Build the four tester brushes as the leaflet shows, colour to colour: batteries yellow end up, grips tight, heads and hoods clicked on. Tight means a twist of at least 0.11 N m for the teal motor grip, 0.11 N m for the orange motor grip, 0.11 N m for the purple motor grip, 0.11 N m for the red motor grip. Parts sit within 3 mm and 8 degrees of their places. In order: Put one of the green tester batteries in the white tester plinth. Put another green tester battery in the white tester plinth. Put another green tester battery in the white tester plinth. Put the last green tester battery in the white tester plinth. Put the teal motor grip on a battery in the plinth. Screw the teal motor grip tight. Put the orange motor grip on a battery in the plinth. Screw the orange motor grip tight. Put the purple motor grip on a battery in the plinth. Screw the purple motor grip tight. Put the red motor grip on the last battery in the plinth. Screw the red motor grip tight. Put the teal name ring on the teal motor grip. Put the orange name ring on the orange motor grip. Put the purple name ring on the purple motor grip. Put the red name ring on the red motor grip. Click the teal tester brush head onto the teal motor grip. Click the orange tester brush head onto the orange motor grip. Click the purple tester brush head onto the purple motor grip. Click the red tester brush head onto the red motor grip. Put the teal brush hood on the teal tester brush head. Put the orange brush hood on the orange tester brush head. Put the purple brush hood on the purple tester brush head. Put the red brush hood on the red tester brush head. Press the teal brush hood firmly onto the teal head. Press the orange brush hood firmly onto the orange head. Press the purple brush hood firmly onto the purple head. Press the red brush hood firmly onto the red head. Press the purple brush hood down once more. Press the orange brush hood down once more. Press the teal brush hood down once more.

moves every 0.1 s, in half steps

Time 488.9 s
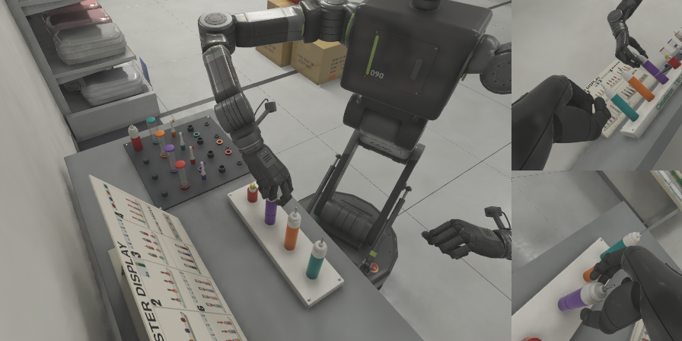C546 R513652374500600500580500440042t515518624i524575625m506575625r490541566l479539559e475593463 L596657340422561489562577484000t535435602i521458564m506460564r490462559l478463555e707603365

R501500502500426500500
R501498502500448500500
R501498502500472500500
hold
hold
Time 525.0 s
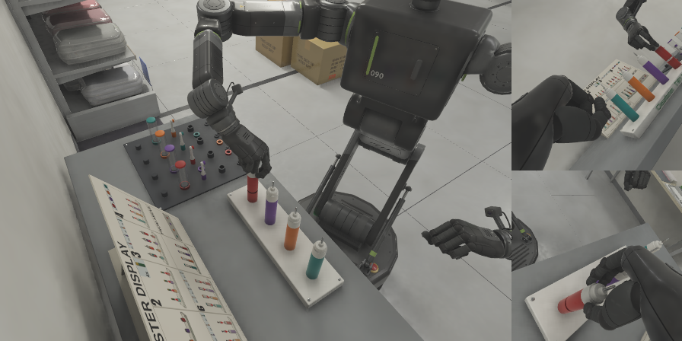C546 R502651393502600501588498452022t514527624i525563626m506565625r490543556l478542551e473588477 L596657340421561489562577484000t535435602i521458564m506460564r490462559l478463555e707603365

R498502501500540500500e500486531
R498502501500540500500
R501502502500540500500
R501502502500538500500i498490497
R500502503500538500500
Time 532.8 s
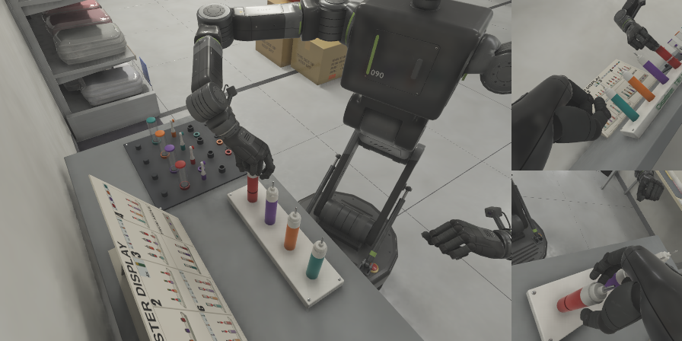C546 R502652393501600500595499468042t515518625i524576625m506575625r490540566l478539559e473592474 L596657340422561489562577484000t535435602i521458564m506460564r490462559l478463555e707603365

Rt500506500i499496500m500495500
Ri500496500m500495500
Rt500505500i500496500m500495500
Rt500505500i500496500m500495500
Rt500505500i500496500m500495500
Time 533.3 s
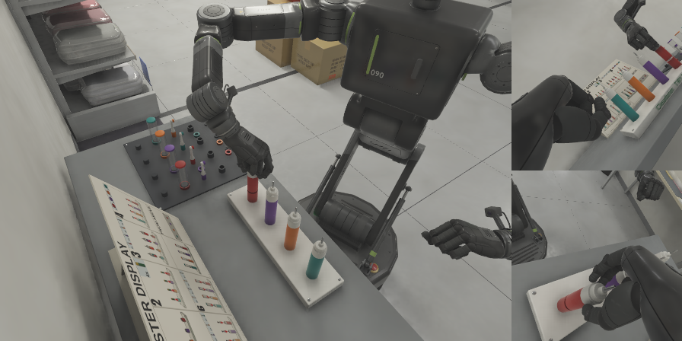C546 R502652393501600500595499467029t515525625i524570625m506568625r490540566l478539559e473592474 L596657340422561489562577484000t535435602i521458564m506460564r490462559l478463555e707603365

Rt501500500i500496500m500495500
Rt500499500i500496501m500495500
Ri500496500m500500499
R498500501500514500500i500495500
R497500503500532500500t500504499i500498499m500497499
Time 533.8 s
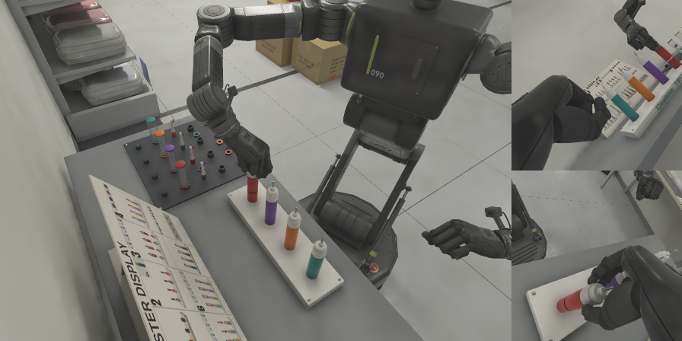C546 R502652393501600500593500464026t515524625i524565626m507566625r490540566l478539559e473592474 L596657340422561489562577485000t535435602i521458564m506460564r490462559l478463555e707603365

R497500503500554500500t501511498i499496499m500494499r500500498l501501499
R497500503500574500500t502515496i499494498m499492498r500500497l501501497
R498500501498582501500t502515496i499492498m499492497e500478557
R498498501498584501500t502516496i499491498m499491497r500500497l500500497
R498498501500578500500r500500497
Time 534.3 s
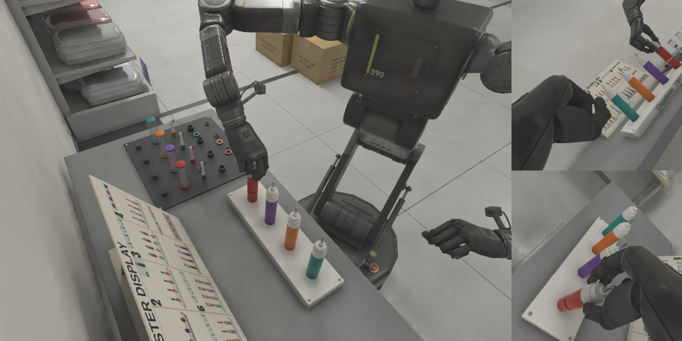C546 R501652393500600500554500416023t515527624i524565626m506564625r490540563l479540556e473588487 L596657340421561489562577484000t535435602i521458564m506460564r490462559l478463555e707603365

R500498503500572500500i498491497m500491497l500500498
R500498503500570500500r500500497l500501498
R500498503500572500500l500501498
R500498503500572500500r499500497l500501498
R498498501500578500500
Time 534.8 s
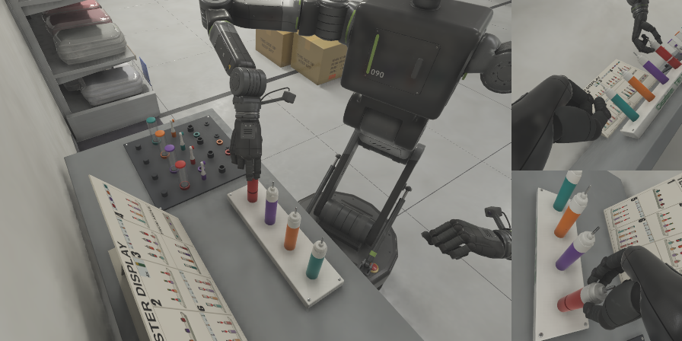C546 R500652393500600500493500400022t514527624i524565625m506564626r490540559l479541553e473587490 L596657340422561489562577485000t535435602i521458564m506460564r490462559l478463555e707603365

R498498501500584500500
R498498501500586500500r500501499l500501499
R498498501501588502500
R500498500501588502500e503504412
R500498500500586500500r500501499l500500499e509502410
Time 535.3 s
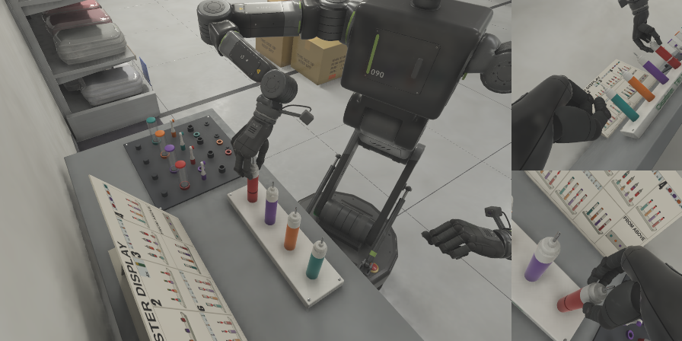C546 R499652394500600500426500433022t515527624i524564625m506564625r490541557l478542552e473590475 L596657340422561489562577484000t535435602i521458564m506460564r490462559l478463555e707603365

R500498500500586500500e513508412
R500498500502586499500e519514415
R500498500503574500500r500501499e519510428
R500496500503554500500e517490448
R498496501500532500500e510482468
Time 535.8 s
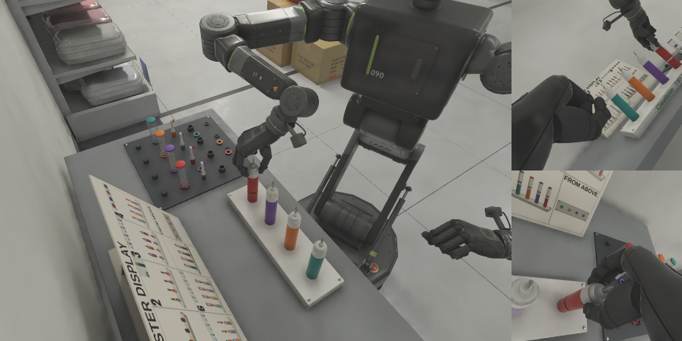C546 R500652395500600500400500494022t514527624i524564625m506564625r490543556l478542551e477592457 L596657340422561489562577485000t535435602i521458564m506460564r490462559l478463555e707603365

hold
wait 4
Rt502510498i499495499m500494498
Rt500502500i500499500m500499500
Rt500499500i500501500m500501500
Rt500499500i500502500m500502500
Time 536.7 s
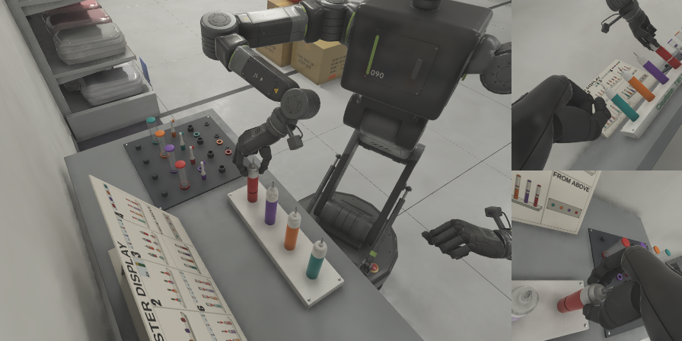C546 R499651395500600500400500500026t514524625i524565625m506565626r490543556l478542551e478590455 L596657340422561489562577484000t535435602i521458564m506460564r490462559l478463555e707603365

Rt500499500i500502500m500502500
Rt500498500i500503500m500502500
Rt501494500i500507500m500508500r500499502l500499502
Rt501493499i500508500m500509499r500499503l500499503
Rt501496499r500498507l501498506
Rl501500504
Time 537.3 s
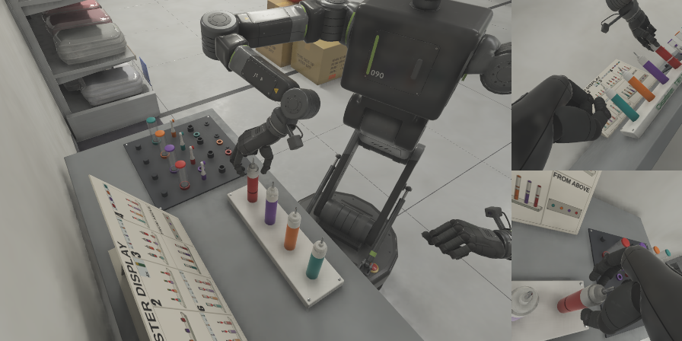C546 R500651395500600500400500500042t514518624i524574625m506575625r490541560l478540554e478590455 L596657340421561489562577485000t535435602i521458564m506460564r490462559l478463555e707603365

Rr500500504l500500502
Rr500500502l500500502
R500500503500496500500r500500502
R498500501500486500500r500500502
R498500501500472500500r500500502l500500501
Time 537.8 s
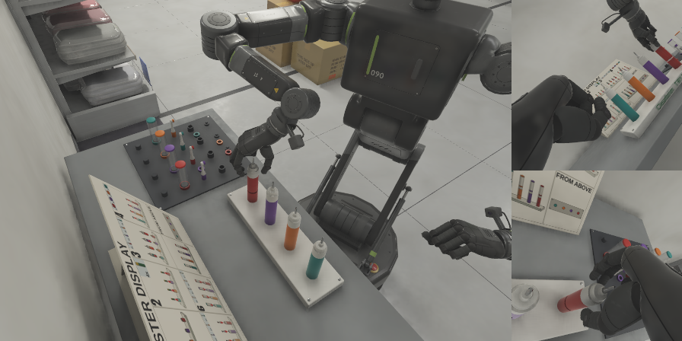C546 R500652395500600500400500495042t515518624i524575625m506575625r490540565l478540558e478590456 L596657340421561489562577485000t535435602i521458564m506460564r490462559l478463555e707603365

R498500501500458500500
R498500504500442500500l501499502
R498498501499420498500l501499501e482484576
R500498503499402498500e485484595
R500498503500396500500e486488607
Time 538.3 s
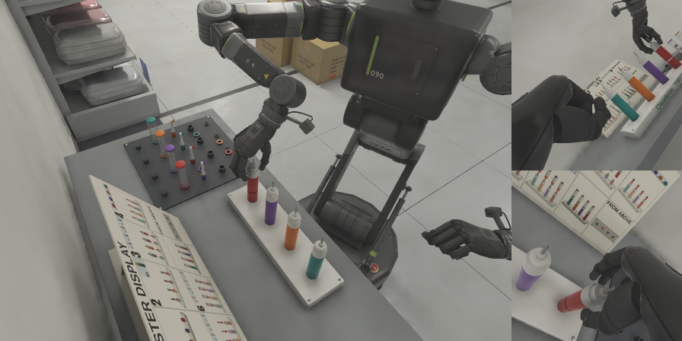C546 R499652394500600500421500439042t515518624i524575625m506575625r490540566l479539559e474587472 L596657340421561489562577485000t535435602i521458564m506460564r490462559l478463555e707603365

R498498504499396498500e496492599
R498498501499402498500e500490580
R498500501499410498500e501482556
R499498498499418498500e502478532
R499498498499428498500e501484517
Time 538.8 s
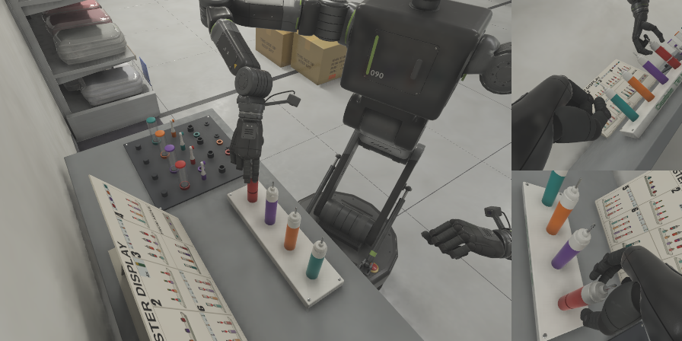C546 R500652393500600501494501400042t515518624i524575625m506575625r490540566l479539559e473584489 L596657340422561489562577485000t535435602i521458564m506460564r490462559l478463555e707603365

R499496498499434498500e501488504
R498502501499434498500
R499496498499434498500e498518491
R498500501500434500500e497542484
R500500500500424500500e497552471
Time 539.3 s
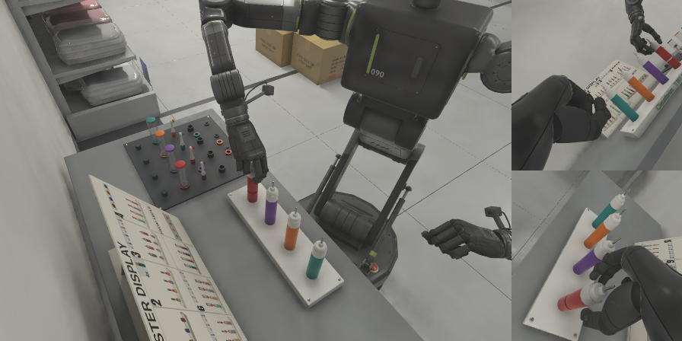C546 R501652393500600501551501414042t515518624i524575625m506575625r490540566l479539559e473586487 L596657340422561489562577484000t535435602i521458564m506460564r490462559l478463555e707603365

R500500500499408498500
R500498500499408498500
R500496500499426498500
R501500502500452500500
R501500502500478500500
